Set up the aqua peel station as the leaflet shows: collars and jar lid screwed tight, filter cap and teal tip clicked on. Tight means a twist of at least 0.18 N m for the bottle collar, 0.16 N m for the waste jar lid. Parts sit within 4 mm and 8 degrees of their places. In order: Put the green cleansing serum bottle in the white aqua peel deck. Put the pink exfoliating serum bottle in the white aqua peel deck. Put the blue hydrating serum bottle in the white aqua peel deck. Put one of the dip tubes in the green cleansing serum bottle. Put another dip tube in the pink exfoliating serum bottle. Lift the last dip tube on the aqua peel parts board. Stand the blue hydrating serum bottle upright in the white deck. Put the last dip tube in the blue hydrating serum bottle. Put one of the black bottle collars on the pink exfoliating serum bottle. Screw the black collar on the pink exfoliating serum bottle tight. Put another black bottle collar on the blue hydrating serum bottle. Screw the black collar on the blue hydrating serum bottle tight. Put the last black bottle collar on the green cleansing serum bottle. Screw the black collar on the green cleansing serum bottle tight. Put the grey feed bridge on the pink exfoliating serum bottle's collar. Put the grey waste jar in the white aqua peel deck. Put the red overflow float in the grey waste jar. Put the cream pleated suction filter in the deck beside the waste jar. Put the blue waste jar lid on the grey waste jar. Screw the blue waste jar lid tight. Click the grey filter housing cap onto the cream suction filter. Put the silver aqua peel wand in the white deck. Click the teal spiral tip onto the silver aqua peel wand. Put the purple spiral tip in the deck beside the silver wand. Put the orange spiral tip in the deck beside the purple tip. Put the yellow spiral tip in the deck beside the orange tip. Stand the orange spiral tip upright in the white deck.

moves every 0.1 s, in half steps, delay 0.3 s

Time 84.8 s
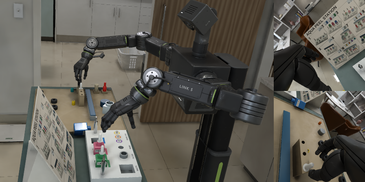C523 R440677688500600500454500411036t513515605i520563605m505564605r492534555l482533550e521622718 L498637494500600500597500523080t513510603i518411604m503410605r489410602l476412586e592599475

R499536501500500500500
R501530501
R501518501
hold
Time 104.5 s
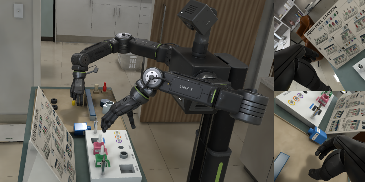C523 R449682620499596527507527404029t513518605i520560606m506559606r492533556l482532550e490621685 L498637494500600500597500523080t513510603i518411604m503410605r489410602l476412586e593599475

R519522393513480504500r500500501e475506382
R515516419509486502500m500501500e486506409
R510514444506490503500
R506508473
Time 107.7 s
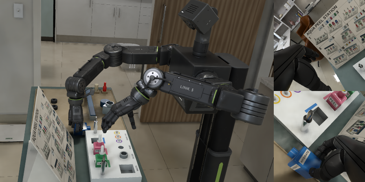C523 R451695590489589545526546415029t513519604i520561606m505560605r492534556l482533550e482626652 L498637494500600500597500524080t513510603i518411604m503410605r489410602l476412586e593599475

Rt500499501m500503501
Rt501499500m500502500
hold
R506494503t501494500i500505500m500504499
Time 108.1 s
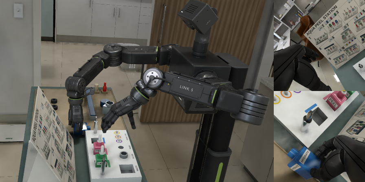C523 R451695590489589545526546415030t511519605i520560606m505562607r492534556l482533550e482626652 L498637494500600500597500524080t513510603i518411604m503410605r489410602l476412586e593599475

R509490505501500499500t501489500i500511500m500508499
R509490505t501486500i500514500m500511499
Rt500490500
hold
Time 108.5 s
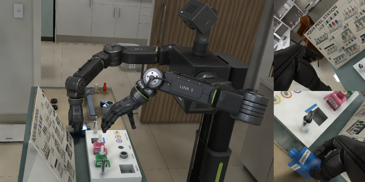C523 R452694590489589545526546415036t512515605i520563606m505566606r492534556l482533550e482625653 L498637494500600500597500524080t513510603i518411604m503410605r489410602l476412586e593599475

hold
R500506506
R500514508
R501524514
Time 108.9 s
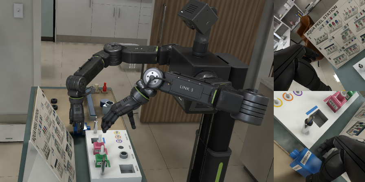C523 R452693590489588545527547416059t512504605i520575606m505575606r492534556l482533550e482625653 L498637494500600500597500524080t513510603i518411604m503410605r489410602l476412586e593599475

R499528518
R499528518
R499524516
R499516510
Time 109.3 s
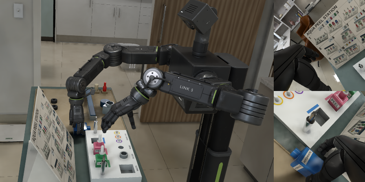C523 R452696592490588546527547416059t512503605i520575606m505575606r492534556l482533550e482627654 L498637494500600500597500524080t513510603i518411604m503410605r489410602l476412586e593599475

R500508506
hold
hold
Rt500503500i500498500m500496500
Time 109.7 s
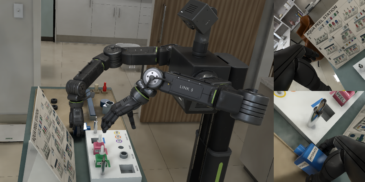C523 R452700594490588545527547416059t512503605i520575606m505575606r492534556l482533550e483629654 L498637494500600500597500524080t513510603i518411604m503410605r489410602l476412586e593599475

Rt500509500i500492500m500490500
Rt500511500i500490500m500488500
Rt500510500i500490500m500495500
Rt500503500i500496500m500500499
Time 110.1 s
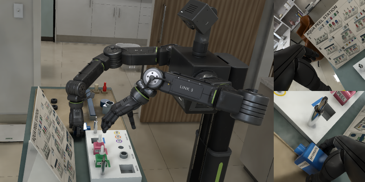C523 R452701594489588545527547416052t512507605i520572606m505571606r492534556l482533550e483629654 L498637494500600500597500524080t513510603i518411604m503410605r489410602l476412586e593599475

Ri500499499m500497499
Rt501511498i500494499m500492498r500500498l500500498
Rt502520496i499489498m500488497
Rt502524494i499488498m500488497r500500497l501500498
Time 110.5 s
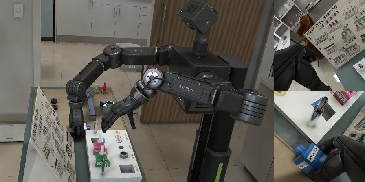C523 R452701594489588545527547416042t512512605i520566606m505566605r492534556l482533550e483629654 L498637494500600500597500524080t513510603i518411604m503410605r489410602l476412586e593599475

Rt502525494i499486498m500486497l501500498
Rr500500498
Rm499486496r500500498l500500498
Rr500500498l500500498
hold
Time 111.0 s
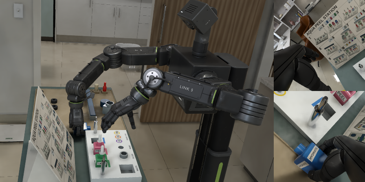C523 R452701594489588545527547416038t513514605i520565605m506565605r492534553l483533547e483629654 L498637494500600500597500524080t513510603i518411604m503410605r489410602l476412586e593599475

R502496504r500500498l500500498
R502490504
R500480506e499486501
R500466506r500501498l500501499e499478504
R500458506e497476503
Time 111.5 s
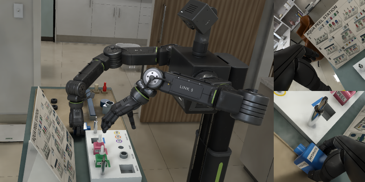C523 R452700594489588545527547416038t513513605i520565606m505564605r492534550l482533545e483629655 L498637494500600500597500524080t513510603i518411604m503410605r489410602l476412586e593599475

R500454506e497474503
R502454507e499476507
R502460507t501525494r499501499l500501499
R502470507
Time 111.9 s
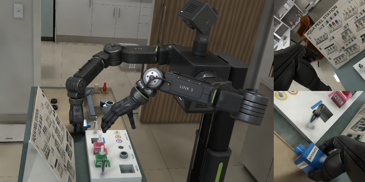C523 R451695594489588545527547416038t513513605i520565606m505564605r492535548l482534543e482625656 L498637494500600500597500524080t513510603i518411604m503410605r489410602l476412586e593599475

hold
hold
hold
hold
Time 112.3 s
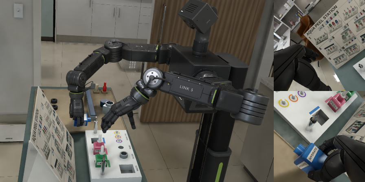C523 R451689595489589545527546416038t513513605i520565606m505564605r491535547l482535543e482622657 L498637494500600500597500524080t513510603i518411604m503410605r489410602l476412586e593599475

hold
hold
R503498506
hold
R502498504
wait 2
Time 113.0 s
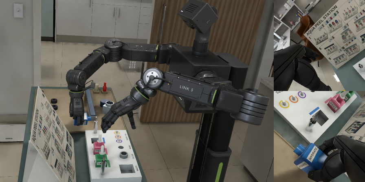C523 R451688595489588545527547416038t512513605i520565606m505564605r491535547l482535543e482622658 L498637494500600500597500524080t513510603i518411604m503410605r489410602l476412586e593599475

R498494509496504499500
R491490519491510498500
R480492533484520496500
R472496548479528497500
R466502558474532496500
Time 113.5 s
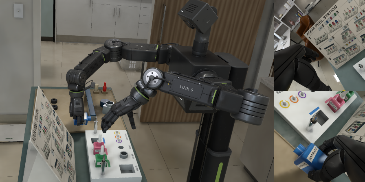C523 R451688596490589545526545415038t512513605i520565606m505564605r491535547l482535543e482622659 L498637494500600500597500524080t513510603i518411604m503410605r489410602l476412586e593599475

R463506561472534498500
R462510560472534498500
R464512557472534501500
R466516558473534503500
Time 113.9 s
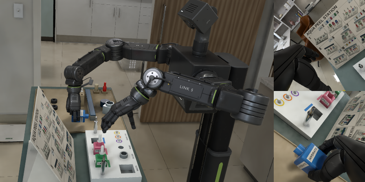C523 R446688604499594533512533406038t512513605i520564606m505564605r491535547l482535543e485625671 L498637494500600500597500524080t513510603i518411604m503410605r489410602l476412586e593599475

R469520558472534504500e527520560
R474524552473532505500
R478528542478530507500
R484530529485522505500
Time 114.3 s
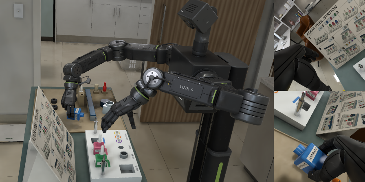C523 R440691613504599517492517402038t512513605i520564606m505564605r491535547l482535543e489629682 L498637494500600500597500524080t513510603i518411604m503410605r489410602l476412586e593599475

R492532517489514503500
R499524507 L503500500
hold
hold
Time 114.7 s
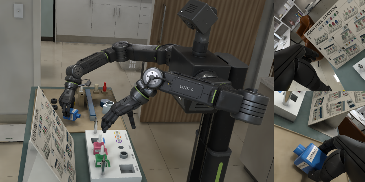C523 R435696619503600504475504403038t512513605i520564606m505564605r491535547l482535543e493632688 L498637494500600500597500524080t513510603i518411604m503410605r489410602l476412586e593599475

hold
hold
hold
hold
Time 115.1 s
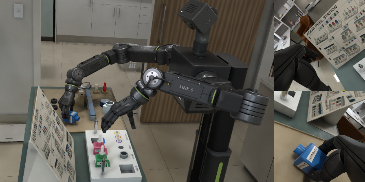C523 R435699620502600502474502404038t512513605i520564606m505564605r491535547l482535543e493634688 L498637494500600500597500524080t513510603i518411604m503410605r489410602l476412586e593599475

hold
R503496500
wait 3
R501502501
R500506500
R501510499499500499500
R501510499
R501508501
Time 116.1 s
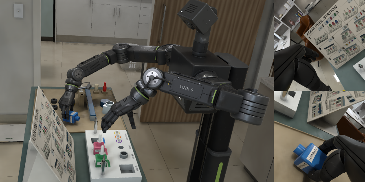C523 R435699619502600502474502404038t512513605i520564606m505564605r491535547l482535543e493634688 L498637494500600500597500524080t513510603i518411604m503410605r489410602l476412586e593599475

R501506501
hold
Rt502519496i499490498m500490497
Rt500506499i499497499m500496499
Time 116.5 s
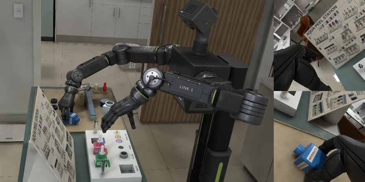C523 R435701619503600501474502404038t512513605i520564606m505564605r491535547l482535543e493635687 L498637494500600500597500524080t513510603i518411604m503410605r489410602l476412586e593599475

R503494500t500499500i500501500m500501500
Rt500499500i500502500
Rt500499500i500502500m500502500
Rt500499500i500502500m500502500
Rt500495500i500505500m500505500r500500501l500500501
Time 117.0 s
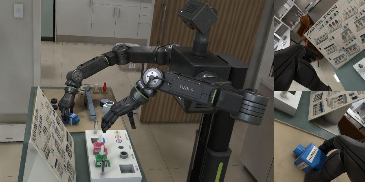C523 R435701619503600501474502404042t512511605i520566606m505565605r491535547l482535543e493635687 L498637494500600500597500524080t513510603i518411604m503410605r489410602l476412586e593599475

R504500501503500506500t500491500i500510500m500510500r500498503l501498502
R504500501505500513500t500489500i500511500m500512500r500499505l500499503
R507500501505500524500t500493500r500499503l501498504
R513500501509500532500r500500502l500499505
